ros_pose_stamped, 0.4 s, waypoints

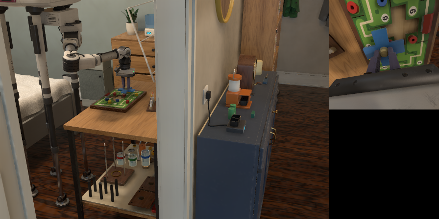R 587 16 67, 0 0 -100, -100 -4 0, 20. Base. Camera 1566 -1974 820, -32 87 -38, 94 34 -1
pose: {position: {x: 0.5868, y: 0.0156, z: 0.0668}, orientation: {x: -0.721, y: 0.693, z: 0.000, w: 0.001}}
gripper: {position: 0.0204}
base: {forward: 0.0000, left: 0.0000, turn_left: 0.000}

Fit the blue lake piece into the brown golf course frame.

pose: {position: {x: 0.5398, y: -0.0164, z: 0.0547}, orientation: {x: -0.709, y: 0.706, z: 0.000, w: 0.000}}
gripper: {position: 0.0000}
